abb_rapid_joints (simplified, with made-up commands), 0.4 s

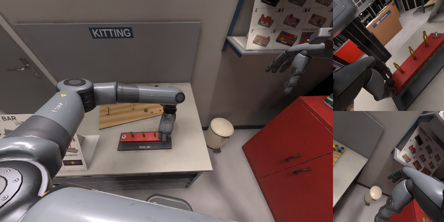R joints 53 105 -31 130 88 -70 50, 522 -295 1266, 0 0 -100, 100 0 0, 96, tips 17 -13 122, 29 106 123, 6 107 125, -18 107 121. L joints 70 41 -81 95 111 -92 -116, 438 82 929, 0 1 -100, 100 -2 0, 31, tips 17 -23 124, 26 -70 125, 6 -71 125, -13 -40 65. Torso joints 749. Base. Head 10 50. Camera 127 13 1500, 63 11 -77, 17 -98 0
T_ROB_R: MoveAbsJ [52.8,104.8,-31.4,129.7,88.2,-69.7,49.6], v10, fine, tool0;
T_ROB_R: g_MoveTo 96.0;
T_ROB_R: Set_thumb [16.8,-12.7,121.9];
T_ROB_R: Set_index [29.1,106.0,123.5];
T_ROB_R: Set_middle [5.6,107.0,124.6];
T_ROB_R: Set_ring [-18.0,106.8,121.1];
T_ROB_L: MoveAbsJ [69.9,40.9,-81.2,94.9,111.4,-92.0,-115.6], v10, fine, tool0;
T_ROB_L: g_MoveTo 31.4;
T_ROB_L: Set_thumb [16.7,-22.7,123.6];
T_ROB_L: Set_index [25.7,-70.4,124.7];
T_ROB_L: Set_middle [5.6,-70.7,124.7];
T_ROB_L: Set_ring [-13.1,-40.0,65.3];
Set_torso [749.3];
Set_base [0.0,0.0,0.0];
Set_head [10.0,50.0];

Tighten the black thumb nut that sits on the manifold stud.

T_ROB_R: MoveAbsJ [52.7,104.9,-31.5,129.7,88.1,-69.6,49.6], v10, fine, tool0;
T_ROB_L: MoveAbsJ [63.5,56.1,-77.8,106.5,114.2,-64.6,-79.5], v200, fine, tool0;
T_ROB_L: g_MoveTo 31.6;
T_ROB_L: Set_thumb [16.8,-22.8,123.6];
T_ROB_L: Set_index [25.6,-70.9,124.6];
T_ROB_L: Set_middle [5.6,-71.1,124.6];
T_ROB_L: Set_ring [-13.2,-40.0,66.0];
Set_base [0.0,0.1,0.0];
